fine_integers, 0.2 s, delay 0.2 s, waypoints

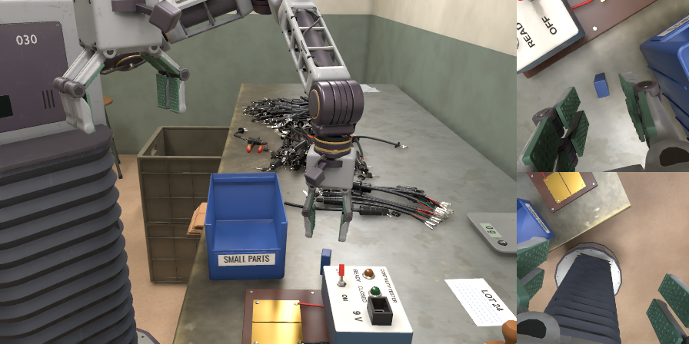R 507 21 365, 0 0 -100, 0 -100 0, 112. L 576 356 109, 0 0 -100, -85 -53 0, 48. Camera 1010 -239 521, -66 64 -39, 69 72 0
50702,2128,36487,31406,-7,-22,11189,57571,35636,10868,-27510,15170,-56,4765

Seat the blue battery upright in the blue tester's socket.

50683,2084,32684,31410,-9,-6,11199,57550,35642,10908,-27498,15181,-56,4766
